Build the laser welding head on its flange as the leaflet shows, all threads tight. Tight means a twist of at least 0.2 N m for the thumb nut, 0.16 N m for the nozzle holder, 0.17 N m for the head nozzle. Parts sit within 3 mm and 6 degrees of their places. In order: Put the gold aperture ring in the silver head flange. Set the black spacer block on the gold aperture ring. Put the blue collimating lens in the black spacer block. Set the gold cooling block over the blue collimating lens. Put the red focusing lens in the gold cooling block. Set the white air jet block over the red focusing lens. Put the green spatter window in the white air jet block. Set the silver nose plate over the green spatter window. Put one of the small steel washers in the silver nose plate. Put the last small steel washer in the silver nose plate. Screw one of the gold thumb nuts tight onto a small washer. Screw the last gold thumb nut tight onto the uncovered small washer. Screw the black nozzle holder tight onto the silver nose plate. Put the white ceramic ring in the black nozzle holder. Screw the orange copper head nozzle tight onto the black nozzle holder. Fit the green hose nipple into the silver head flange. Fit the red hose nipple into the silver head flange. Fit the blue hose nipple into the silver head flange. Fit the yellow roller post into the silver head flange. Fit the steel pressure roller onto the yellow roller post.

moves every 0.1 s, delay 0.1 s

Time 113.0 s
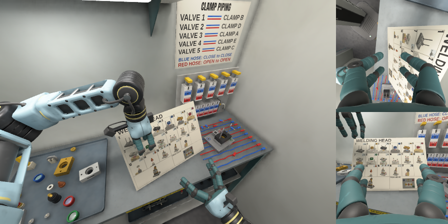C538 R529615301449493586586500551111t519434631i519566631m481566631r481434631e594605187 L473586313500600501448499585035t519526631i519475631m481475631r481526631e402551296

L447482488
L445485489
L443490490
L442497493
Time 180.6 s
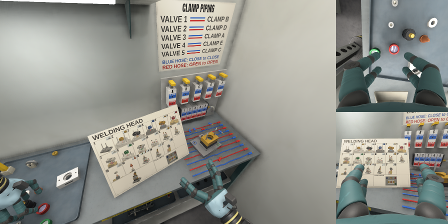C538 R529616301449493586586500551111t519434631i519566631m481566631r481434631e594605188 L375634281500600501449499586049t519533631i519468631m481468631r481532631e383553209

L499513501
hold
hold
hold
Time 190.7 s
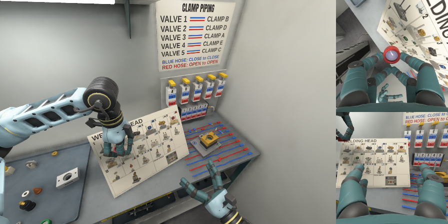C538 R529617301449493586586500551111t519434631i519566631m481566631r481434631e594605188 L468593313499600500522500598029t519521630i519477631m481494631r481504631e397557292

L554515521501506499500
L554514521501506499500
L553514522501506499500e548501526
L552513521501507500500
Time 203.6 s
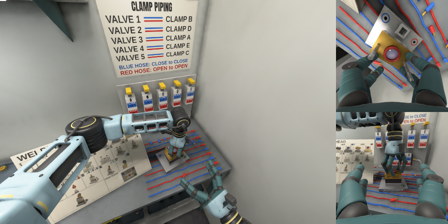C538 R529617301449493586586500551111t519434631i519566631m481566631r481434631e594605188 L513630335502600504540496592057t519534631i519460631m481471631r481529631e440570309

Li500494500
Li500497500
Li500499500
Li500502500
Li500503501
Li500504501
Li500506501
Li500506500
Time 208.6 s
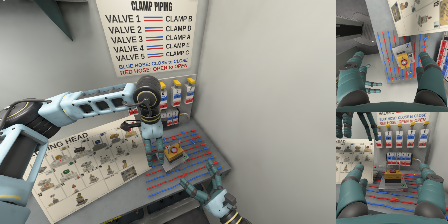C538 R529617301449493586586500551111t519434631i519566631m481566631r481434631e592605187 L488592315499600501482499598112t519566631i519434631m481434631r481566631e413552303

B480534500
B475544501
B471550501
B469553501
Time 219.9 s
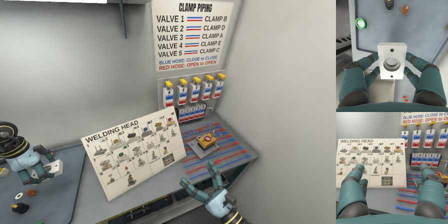C538 R529617301449493586586500551111t519434631i519566631m481566631r481434631e594605188 L386609301498600502447498584047t519531630i519468631m481468631r481532631e377551225

L527447480
L528448481
L529450483
L537460489499501499500
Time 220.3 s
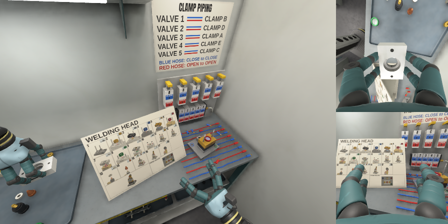C538 R529616301449493586586500551111t519434631i519566631m481566631r481434631e594605188 L394593295498600502446497584047t519531630i519468631m481468631r481532631e379551221

L547470495e496494517
L555480502
L559486506
L560489509
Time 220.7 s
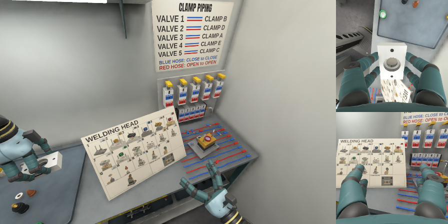C538 R529616301449493586586500551111t519434631i519566631m481566631r481434631e594605188 L408587295498600501447498585047t519531630i519468631m481468631r481532631e377550228

L561490509
L561490509
L562490509
L562492510
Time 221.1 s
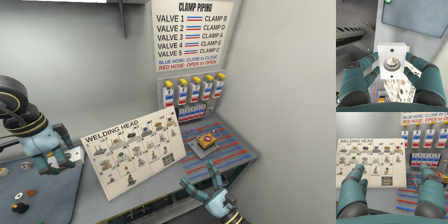C538 R529616301449493586586500551111t519434631i519566631m481566631r481434631e594605188 L429583299498600501447498585047t519531630i519468631m481468631r481532631e375551246

L561495512e516510577
L559501516
L558507519e528509569
Re501501500 L557511520
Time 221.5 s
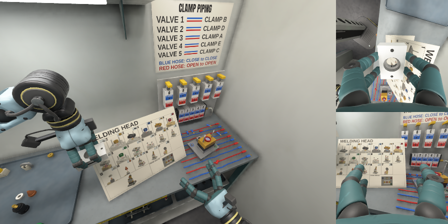C538 R529618301449493586586500551111t519434631i519566631m481566631r481434631e594605188 L444585303498600501447498585047t519531630i519468631m481468631r481531631e381556270

L557513521e537509559
Re501505499 L557514521e539505553
L557513522e540494547
L556514521e541493542
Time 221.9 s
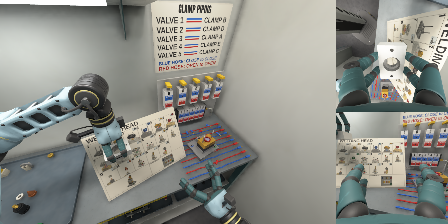C538 R529618301449493586586500551111t519434631i519566631m481566631r481434631e594605188 L461589310498600500447499585047t519531630i519468631m481468631r481531631e393558288

L555513521
L555514523
L555514524
L556514525501501499500
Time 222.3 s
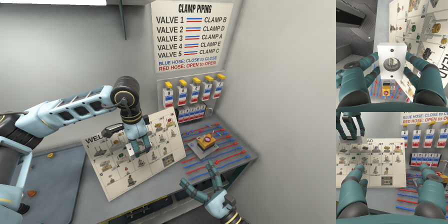C538 R529618301449493586586500551111t519434631i519566631m481566631r481434631e594605188 L478594318498600500447499585047t519531630i519468631m481468631r481531631e407558300

L556515524
L554514523
L552514521
L546512519
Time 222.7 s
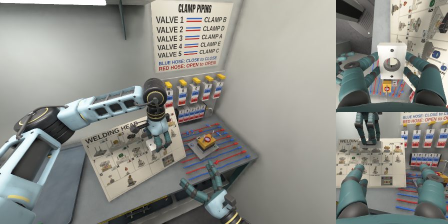C538 R529618301449493586586500551111t519434631i519566631m481566631r481434631e594605188 L495598325498600500448499585047t519531630i519468631m481468631r481531631e423559307

L540510516
L530507512
L522505508
L513503505
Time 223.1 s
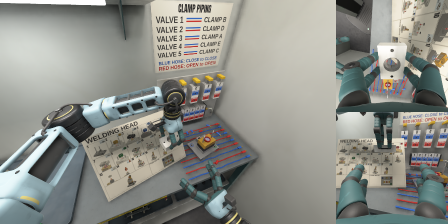C538 R529618301449493586586500551111t519434631i519566631m481566631r481434631e593605187 L506601330498600500448499585047t519531630i519468631m481468631r481531631e433560309

hold
hold
hold
hold
hold
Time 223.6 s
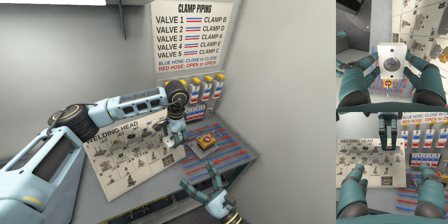C538 R529618301449493586586500551111t519434631i519566631m481566631r481434631e594605188 L508602331499600501448499585047t519531630i519468631m481468631r481531631e435560309

hold
hold
L498499498
hold
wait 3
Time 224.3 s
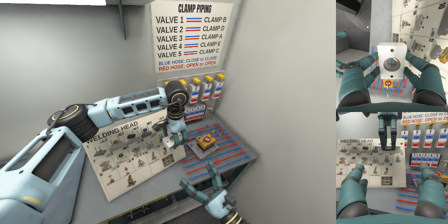C538 R529618301449493586586500551111t519434631i519566631m481566631r481434631e594605188 L507602331499600501448499585047t519531630i519468631m481468631r481531631e435560309

Lt500473492 B502497500
B507489500
B514476500
B522464500
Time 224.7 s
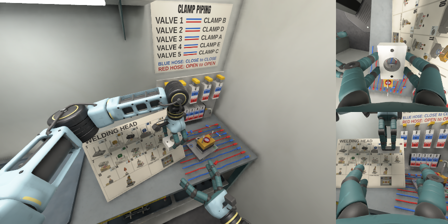C538 R530617301449493586586499551111t519434631i519566631m481566631r481434631e596605189 L508602331500600501448499585047t519531630i519468631m481468631r481531631e437560310

B528455500
B531450500
B532448500
B532449500
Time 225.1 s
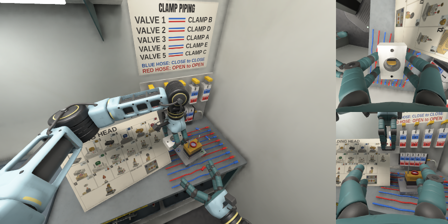C538 R529618301449493586586500551111t519434631i519566631m481566631r481434631e593605187 L507602331499600501448499585047t519531630i519468631m481468631r481531631e434560309

B529454499
B523462499
B517472500
B510485500
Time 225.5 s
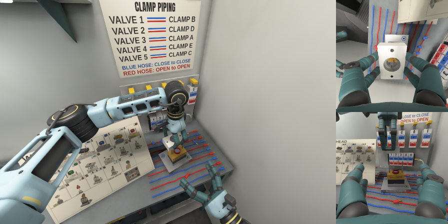C538 R528618300449493586586501551111t519434631i519566631m481566631r481434631e591605186 L506602330499600501448499585047t519531630i519468631m481468631r481531631e431560308

hold
hold
hold
hold
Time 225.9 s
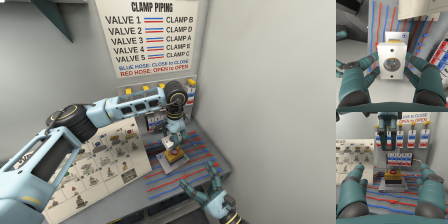C538 R529618301449493586586500551111t519434631i519566631m481566631r481434631e595605188 L507602331499600501448499585047t519531630i519468631m481468631r481531631e435560310

hold
L502499500
hold
hold
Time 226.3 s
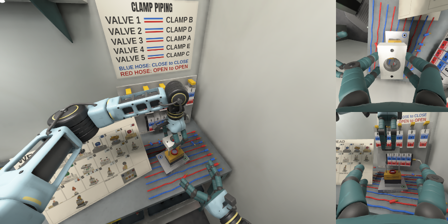C538 R529618301449493586586500551111t519434631i519566631m481566631r481434631e593605188 L507602331499600501448499585047t519531630i519468631m481468631r481531631e434560309

L498499499
L500501501
L501503502
L502505503
